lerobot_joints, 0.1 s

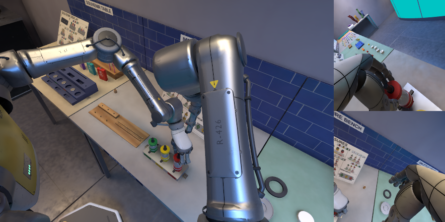R joints 76 63 -35 105 -110 100 -129, 600 -207 500, 0 0 -100, 100 0 0, 104, tips 9 -10 133, 25 112 135, 7 113 135, -11 113 131. L joints 90 25 -106 87 117 -22 -30, 610 -91 125, -2 0 -100, 0 100 0, 37, tips 14 -22 134, 26 -76 135, 7 -75 135, -11 -47 60. Torso joints 870. Base. Camera 331 -461 892, 35 60 -72, 87 -50 1
{"right_j1.pos": 76.1, "right_j2.pos": 63.0, "right_j3.pos": -35.0, "right_j4.pos": 105.3, "right_j5.pos": -109.8, "right_j6.pos": 99.9, "right_j7.pos": -129.5, "right_grip.pos": 100, "right_thumb_x.pos": 8.8, "right_thumb_y.pos": -9.9, "right_thumb_z.pos": 133.1, "right_index_x.pos": 24.9, "right_index_y.pos": 112.3, "right_index_z.pos": 134.9, "right_middle_x.pos": 6.5, "right_middle_y.pos": 112.7, "right_middle_z.pos": 135.3, "right_ring_x.pos": -11.4, "right_ring_y.pos": 113.1, "right_ring_z.pos": 131.3, "left_j1.pos": 90.5, "left_j2.pos": 25.1, "left_j3.pos": -106.4, "left_j4.pos": 87.0, "left_j5.pos": 117.1, "left_j6.pos": -22.3, "left_j7.pos": -30.0, "left_grip.pos": 36, "left_thumb_x.pos": 13.9, "left_thumb_y.pos": -22.0, "left_thumb_z.pos": 133.8, "left_index_x.pos": 25.8, "left_index_y.pos": -76.0, "left_index_z.pos": 135.4, "left_middle_x.pos": 6.7, "left_middle_y.pos": -75.0, "left_middle_z.pos": 135.3, "left_ring_x.pos": -10.7, "left_ring_y.pos": -47.0, "left_ring_z.pos": 60.1, "t1.pos": 870.1, "forward.pos": 0.0, "left.pos": 0.0, "turn_left.pos": 0.0}

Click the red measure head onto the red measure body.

{"right_j1.pos": 76.1, "right_j2.pos": 63.0, "right_j3.pos": -35.0, "right_j4.pos": 105.3, "right_j5.pos": -109.8, "right_j6.pos": 99.9, "right_j7.pos": -129.5, "right_grip.pos": 100, "right_thumb_x.pos": 8.8, "right_thumb_y.pos": -9.9, "right_thumb_z.pos": 133.1, "right_index_x.pos": 24.9, "right_index_y.pos": 112.2, "right_index_z.pos": 134.9, "right_middle_x.pos": 6.5, "right_middle_y.pos": 112.7, "right_middle_z.pos": 135.4, "right_ring_x.pos": -11.4, "right_ring_y.pos": 113.0, "right_ring_z.pos": 131.4, "left_j1.pos": 90.5, "left_j2.pos": 25.1, "left_j3.pos": -106.4, "left_j4.pos": 87.0, "left_j5.pos": 117.1, "left_j6.pos": -22.3, "left_j7.pos": -30.0, "left_grip.pos": 39, "left_thumb_x.pos": 13.7, "left_thumb_y.pos": -20.2, "left_thumb_z.pos": 134.0, "left_index_x.pos": 25.9, "left_index_y.pos": -79.3, "left_index_z.pos": 135.5, "left_middle_x.pos": 6.6, "left_middle_y.pos": -78.3, "left_middle_z.pos": 135.4, "left_ring_x.pos": -10.7, "left_ring_y.pos": -47.0, "left_ring_z.pos": 60.1, "t1.pos": 870.1, "forward.pos": 0.0, "left.pos": 0.0, "turn_left.pos": 0.0}
